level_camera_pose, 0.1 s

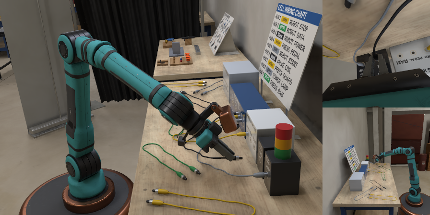R 170 540 916, 70 71 -12, 17 0 99, 13. Base. Camera 608, -3 37 93, 100 8 0
R542635479570571488517500599013 B500500500

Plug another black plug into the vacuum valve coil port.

R550637477571570497504500600000
